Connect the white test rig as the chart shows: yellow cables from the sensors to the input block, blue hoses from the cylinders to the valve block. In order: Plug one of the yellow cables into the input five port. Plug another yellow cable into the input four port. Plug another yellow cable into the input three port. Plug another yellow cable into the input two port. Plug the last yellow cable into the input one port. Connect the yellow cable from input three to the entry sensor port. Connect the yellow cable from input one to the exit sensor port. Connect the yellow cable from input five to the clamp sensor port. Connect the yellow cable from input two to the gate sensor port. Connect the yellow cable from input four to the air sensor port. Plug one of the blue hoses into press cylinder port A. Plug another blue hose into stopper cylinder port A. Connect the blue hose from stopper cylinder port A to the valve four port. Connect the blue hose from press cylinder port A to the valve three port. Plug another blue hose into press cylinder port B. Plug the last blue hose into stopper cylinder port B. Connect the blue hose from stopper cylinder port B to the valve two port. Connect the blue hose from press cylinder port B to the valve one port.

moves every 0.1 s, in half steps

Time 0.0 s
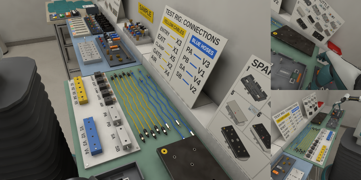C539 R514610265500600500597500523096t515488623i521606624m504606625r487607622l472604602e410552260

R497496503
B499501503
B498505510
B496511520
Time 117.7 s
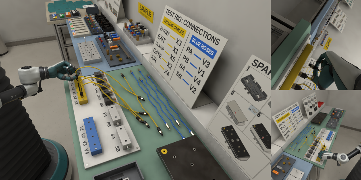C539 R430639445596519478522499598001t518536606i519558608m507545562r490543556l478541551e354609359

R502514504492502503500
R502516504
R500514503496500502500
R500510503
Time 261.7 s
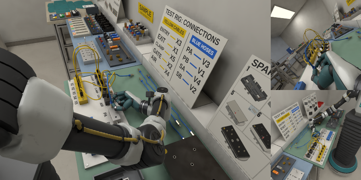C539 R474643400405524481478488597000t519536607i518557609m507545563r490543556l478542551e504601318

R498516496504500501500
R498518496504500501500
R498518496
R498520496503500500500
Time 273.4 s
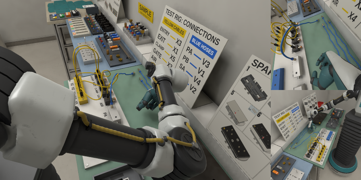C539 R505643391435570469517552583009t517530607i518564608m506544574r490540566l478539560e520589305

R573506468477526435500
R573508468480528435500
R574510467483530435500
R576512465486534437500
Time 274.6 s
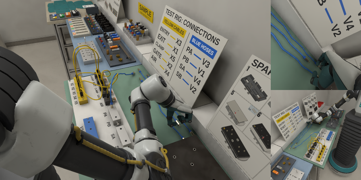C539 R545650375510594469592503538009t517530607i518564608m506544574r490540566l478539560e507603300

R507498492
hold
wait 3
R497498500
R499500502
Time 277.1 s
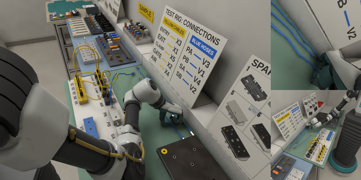C539 R540660384512594468594500534009t517530607i518564608m506544574r490540566l478539560e493610311

R497502500
hold
hold
hold
Rt500504500i500496501
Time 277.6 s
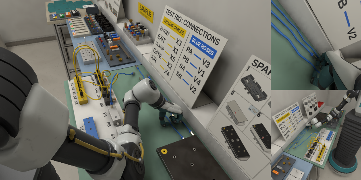C539 R540660384512594468594500535008t517530606i518564607m506544574r490540566l478539560e492610312

hold
Ri500495501
Rt500502500i501495500
Rt500502500i501495500
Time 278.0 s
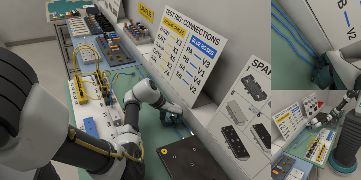C539 R540660384512594469594499534001t517534607i518558608m507544574r490540566l478539560e492610312

Rt500502500i501495500
Rt500502500i500496501
Rt500503500i500496500
Rt500503500i500496500
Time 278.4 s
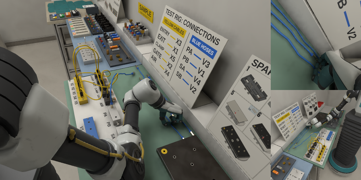C539 R540660384512594469594499534000t517537607i519553608m507544574r490540566l478539560e492610312

Rt500504500i500496500
Rt500505499
Rt500501499i500499499
Rt501510494i502491494m500500498r500500499l501500499
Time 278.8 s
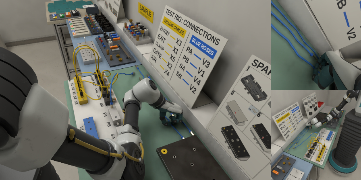C539 R540659384512594469594499535000t517538607i519553608m507544574r490540566l478539560e492610312

Rt503518488i504484488m500500497r500500497l501500497
Rt504524483i505479483m500500497
R497496500m500500497r500500497l501500497
R496490505m500500497r500500497l500500498
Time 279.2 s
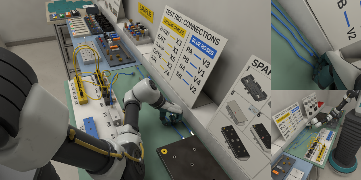C539 R540660384512594468594500534000t517538607i519552608m507544571r490540563l479539557e492610312

R492488515m500500497r500500497l500500498
R487486524t503520486i504482486m500500497r500500497l500500498
R482490535t502516490i503485490m500500497r500500497l500501498
R479494545t502512493i503489493m500500497l500501498
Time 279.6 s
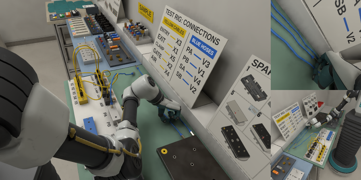C539 R538658388512594468594500534000t517538607i519552608m507544567r490540559l479540554e490610316

R478496550i502489493m500500497r500501498l500501498
R478496550m500500497l500501498
R478498550m500501498
R479498548r499501499l500501499
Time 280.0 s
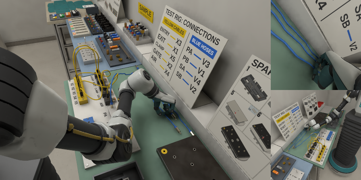C539 R534658398512594468594500534000t518538607i519552609m507544563r491541557l478541551e484608327

R484500536m500501499
R489502522r500501499
R494502510r500502499
hold
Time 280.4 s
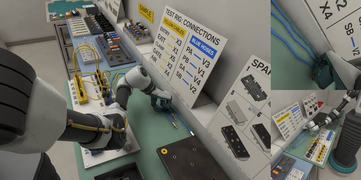C539 R532659404512594468594500534000t518538607i520552609m507545562r490542556l478542551e480606333

hold
hold
hold
hold
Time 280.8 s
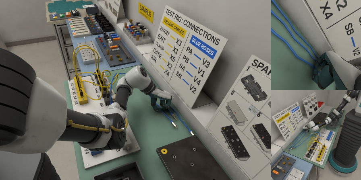C539 R532659404512594468594500534000t518538607i520552609m507545562r490543556l478542551e480606333

R498496496
hold
hold
hold
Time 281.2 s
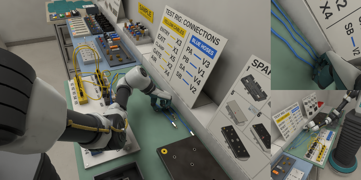C539 R532659404512594468594500534000t518538607i520552609m507545562r490543556l478542551e480606333

hold
Rt501508495i501494495m500499503r500499502l500499501
Rt500499498i499504498m500498507r500498506l501499503
Rt500493499i498511499m499500508l501497506
Rt500491500i498511500m499500509r500499507l501498507
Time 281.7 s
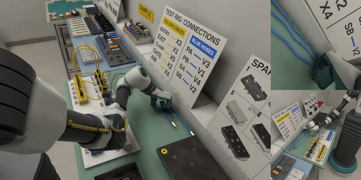C539 R532659404512594468594500534000t518537606i519557607m507544569r490541561l479540554e480606333

Rm500500502
Rt500497500m500500502r500499503
Rm500500502r500500502l500500501
R498494499m500500502r500500501
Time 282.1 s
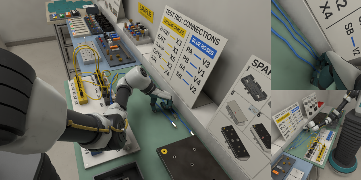C539 R532659404512594468594500534009t517530606i518565608m506544573r490540566l479539559e481606333

R498490499i500499500
R501484496i500499500
R506472484
R513462467502502501500
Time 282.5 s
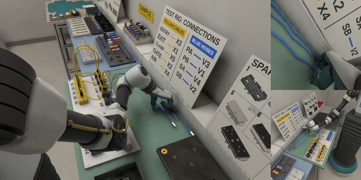C539 R532657403512594468594500534009t518530606i518564608m506544574r490540566l479539559e482606332

R524464433503502503500
R532474406502500504500
R534482394
R532482403498498499500
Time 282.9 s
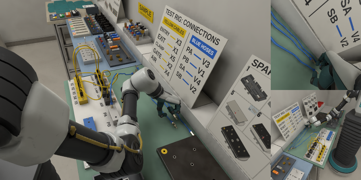C539 R538652388510595469594501534009t518530606i518564608m506544574r490540566l479539559e493609314

R527486420
R521488436497500497500
R514490457
R508492470
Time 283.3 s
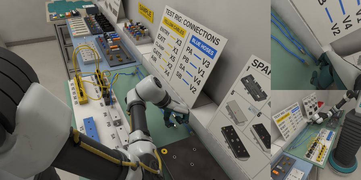C539 R543650374512594469594500535009t518530606i518564608m506544574r490540566l479539559e503606300

hold
R501496496498500499500
hold
hold
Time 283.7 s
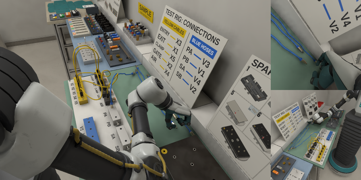C539 R544649372512594468594500535009t518530606i518564608m506544574r490540566l479539559e505605298

hold
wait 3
R499498502
hold
hold
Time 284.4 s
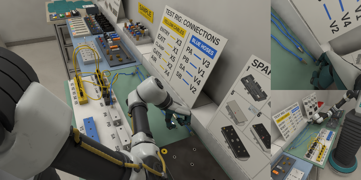C539 R544650373512594468594500535009t518530606i518564608m506544574r490540566l479539559e505605299

hold
R493498520503494497500
R490498542504488493500
R488498550504486493500
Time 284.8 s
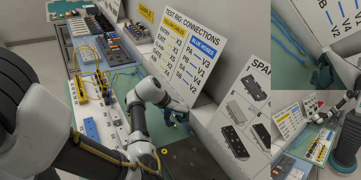C539 R543650377516594470592497539009t518530606i518564608m506544574r490540566l479539559e502606301

R489498546504488493500
R492498533504492495500
R494498522503494497500
R496498510
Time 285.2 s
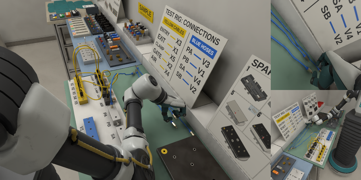C539 R542650384520594472590494544009t518530606i518564608m506544574r490540566l479539559e498608306

hold
R498496499501500498500
R498496499
hold
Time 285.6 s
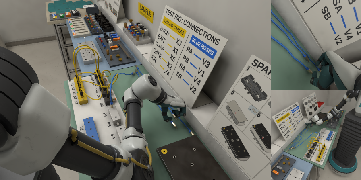C539 R542650384521594473590493544009t518530606i518564608m506544574r490540566l479539559e497609306

hold
hold
R498512499498500499500
R498526499
R498536499
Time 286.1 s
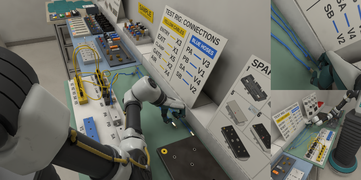C539 R542653384521594472590493544009t518530606i518564608m506544574r490540566l479539559e496609306

R498534499
R498528499
R498522499
R498512499
